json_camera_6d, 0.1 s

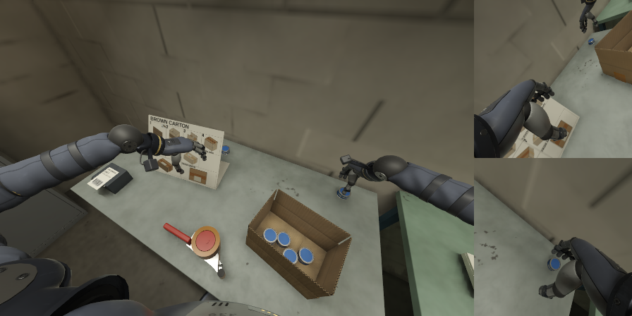R 437 103 659, -8 73 68, 37 -61 70, 76, tips 15 1 124, 21 92 125, 4 93 125, -13 93 122, -28 94 107. L -160 21 580, 14 60 79, -80 54 -27, 75, tips 15 -2 124, 21 -92 125, 4 -92 125, -13 -92 122, -27 -92 108. Base. Head 9 47. Camera 1496, 0 -68 -73
{"right": {"position": [0.437, 0.103, 0.659], "rotation": [-0.924, -0.310, 0.224, 0.374, -0.607, 0.702], "gripper": 0.076, "thumb": [0.015, 0.001, 0.124], "index": [0.021, 0.092, 0.125], "middle": [0.004, 0.093, 0.125], "ring": [-0.013, 0.093, 0.122], "little": [-0.028, 0.094, 0.107]}, "left": {"position": [-0.160, 0.021, 0.580], "rotation": [0.590, 0.591, -0.551, -0.796, 0.541, -0.271], "gripper": 0.075, "thumb": [0.015, -0.002, 0.124], "index": [0.021, -0.092, 0.125], "middle": [0.004, -0.092, 0.125], "ring": [-0.013, -0.092, 0.122], "little": [-0.027, -0.092, 0.108]}, "base": [0.000, 0.000, 0.000], "head": [0.158, 0.820]}

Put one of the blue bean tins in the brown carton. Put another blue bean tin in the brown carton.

{"right": {"position": [0.476, 0.110, 0.693], "rotation": [-0.866, -0.388, 0.317, 0.488, -0.511, 0.708], "gripper": 0.076, "thumb": [0.015, 0.001, 0.124], "index": [0.021, 0.092, 0.125], "middle": [0.004, 0.093, 0.125], "ring": [-0.013, 0.092, 0.122], "little": [-0.028, 0.094, 0.107]}, "left": {"position": [-0.160, 0.021, 0.580], "rotation": [0.589, 0.590, -0.552, -0.796, 0.541, -0.271], "gripper": 0.075, "thumb": [0.015, -0.002, 0.124], "index": [0.021, -0.092, 0.125], "middle": [0.004, -0.093, 0.125], "ring": [-0.013, -0.093, 0.122], "little": [-0.028, -0.094, 0.107]}, "base": [0.000, 0.000, 0.000], "head": [0.158, 0.820]}
